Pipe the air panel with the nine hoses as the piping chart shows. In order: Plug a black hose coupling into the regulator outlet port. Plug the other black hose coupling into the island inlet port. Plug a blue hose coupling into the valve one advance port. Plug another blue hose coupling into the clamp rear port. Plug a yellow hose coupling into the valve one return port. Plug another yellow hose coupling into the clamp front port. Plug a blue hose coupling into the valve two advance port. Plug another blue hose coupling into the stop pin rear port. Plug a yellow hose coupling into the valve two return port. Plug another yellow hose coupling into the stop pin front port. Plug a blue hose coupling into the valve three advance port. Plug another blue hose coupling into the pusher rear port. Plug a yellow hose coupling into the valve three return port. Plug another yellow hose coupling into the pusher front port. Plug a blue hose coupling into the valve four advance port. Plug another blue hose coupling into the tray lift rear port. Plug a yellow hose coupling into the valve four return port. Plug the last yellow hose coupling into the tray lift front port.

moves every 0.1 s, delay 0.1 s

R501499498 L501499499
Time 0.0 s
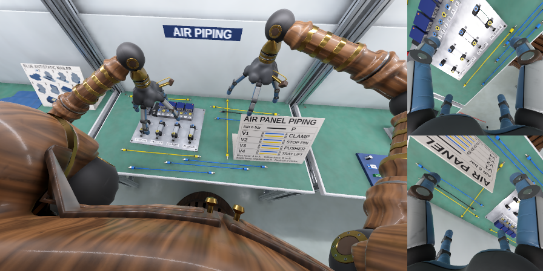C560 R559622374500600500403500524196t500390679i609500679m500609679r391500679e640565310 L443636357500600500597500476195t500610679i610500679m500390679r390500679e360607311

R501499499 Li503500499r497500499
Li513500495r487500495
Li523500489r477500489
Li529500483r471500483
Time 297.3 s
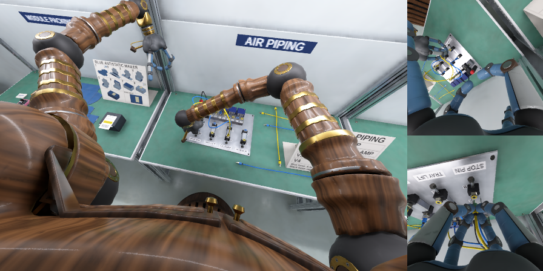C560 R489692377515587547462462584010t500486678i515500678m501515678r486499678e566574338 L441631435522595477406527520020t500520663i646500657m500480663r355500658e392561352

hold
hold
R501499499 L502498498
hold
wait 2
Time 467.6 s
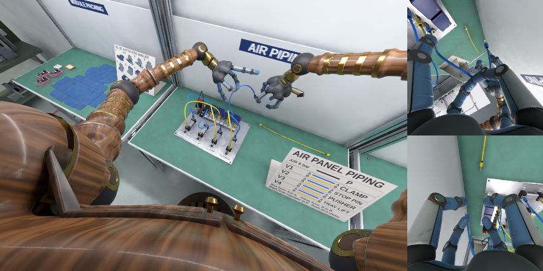C560 R593653399490596527405499468058t500462678i538500679m500539679r462500678e646539298 L550639408578557474528506596000t500507663i616500677m499490665r371500671e418605356

hold
hold
hold
hold
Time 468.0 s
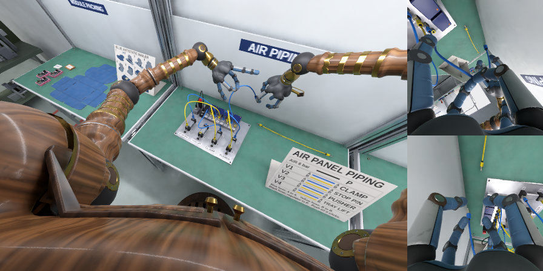C560 R593653399490596527405499468058t500462678i538500679m500539679r462500678e646539298 L550639408578557474528506596000t500507663i616500677m499490665r371500671e418605356

R498499498 L498499499
hold
R499499499
hold
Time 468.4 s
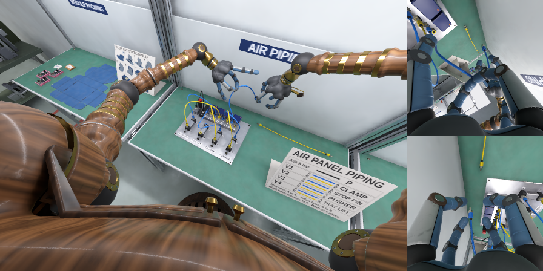C560 R593653399490596527405499468058t500462678i538500679m500539679r462500678e646539298 L550639409578557474528506596000t500507663i616500677m499490665r371500671e418605356

hold
hold
hold
hold
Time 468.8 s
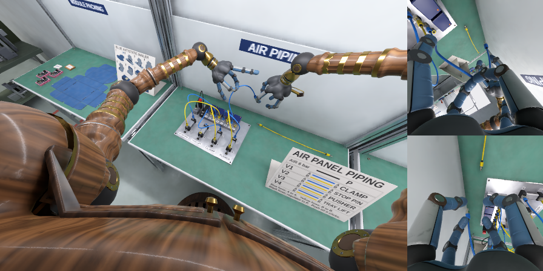C560 R593653399490596527405499468058t500462678i538500679m500539679r462500678e646539298 L550639408578557474528506596000t500507663i616500677m499490665r371500671e418605356

hold
hold
hold
R498500501
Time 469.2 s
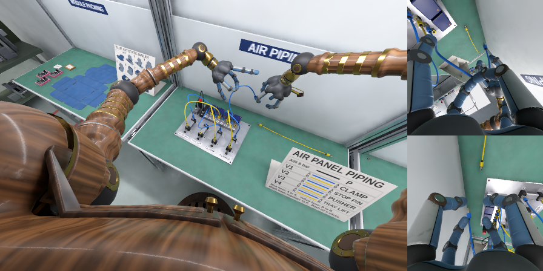C560 R593653399490596527405499468058t500462678i538500679m500539679r462500678e646539298 L550639408578557474528506596000t500507663i616500677m499490665r371500671e418605356

R490502510503500498500t500501500i498500499m500498499r502500499
R482505520507500497500t500506497i489500496m500489496r510500496
R479507524508500497500t500501500i498500500m500498500r502500500
R481508523507500497500t500506498i491500497m500491497r509500497e480509523
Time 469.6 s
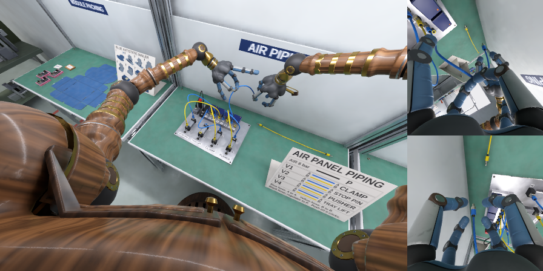C560 R587655407493594534405504468048t500465677i532500677m500533677r468500676e642541304 L550639409578557474528506596000t500507663i616500677m499490665r371500671e418605356

R486511517t500497502i505500502m500504502r496500502e483510519
R491512510502500499500t500501500i497500500m500497500r503500500
R497508504t500497502i506500503m500505503r494500503
R499502500m500503501
